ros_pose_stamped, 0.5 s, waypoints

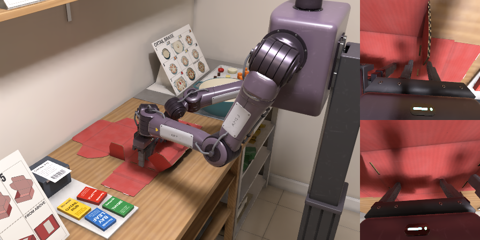R 554 -20 18, 38 0 -92, 1 100 0, 105. L 531 116 36, 10 0 -99, 0 100 0, 36. Base. Camera -135 1123 885, 40 -78 -49, -88 -47 2
right_pose: {position: {x: 0.5540, y: -0.0197, z: 0.0176}, orientation: {x: 0.004, y: 0.981, z: 0.000, w: 0.194}}
right_gripper: {position: 0.1054}
left_pose: {position: {x: 0.5312, y: 0.1158, z: 0.0356}, orientation: {x: -0.002, y: 0.999, z: -0.001, w: 0.052}}
left_gripper: {position: 0.0363}
base: {forward: 0.0000, left: 0.0000, turn_left: 0.000}

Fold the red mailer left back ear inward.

right_pose: {position: {x: 0.5518, y: -0.0208, z: 0.0088}, orientation: {x: -0.001, y: 0.982, z: 0.000, w: 0.190}}
left_pose: {position: {x: 0.5460, y: 0.1151, z: 0.0754}, orientation: {x: -0.002, y: 0.998, z: -0.001, w: 0.057}}
base: {forward: 0.0000, left: 0.0001, turn_left: 0.000}
